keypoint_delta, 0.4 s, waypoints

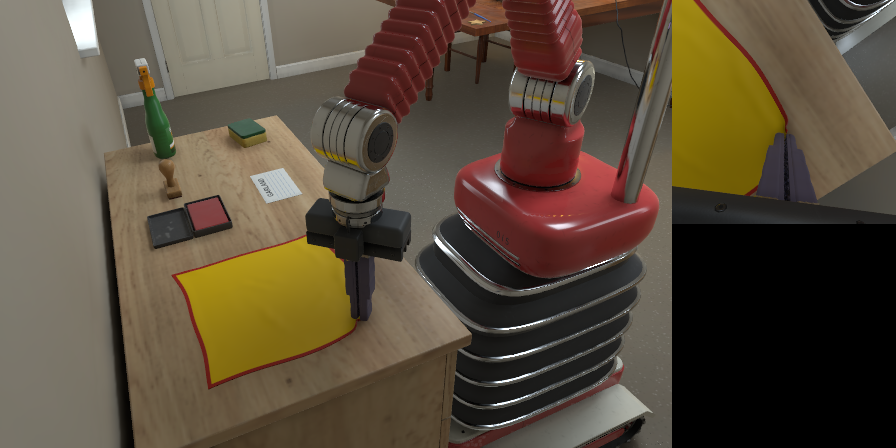R 3 525 553, -1 100 0, 93 1 -37, 2. Camera 1399, -4 56 83, 100 6 0

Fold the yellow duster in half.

R484485506516501495507499499
